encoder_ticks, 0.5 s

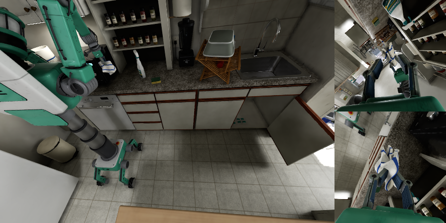R joints 170 10 19 129 -24 -28 -73, 411 -197 1185, 29 10 -95, 90 30 31, 8. L joints 114 22 47 135 -39 48 107, 385 -49 1139, 39 -92 -11, 82 28 50, 40. Torso joints 406. Base. Camera -465 -813 1581, 65 14 -75, 8 -99 -12
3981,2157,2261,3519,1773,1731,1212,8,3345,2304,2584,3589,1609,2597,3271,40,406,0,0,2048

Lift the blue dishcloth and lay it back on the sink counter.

3982,2157,2261,3520,1772,1733,1212,5,3312,2238,2615,3505,1631,2582,3282,28,406,0,0,2048
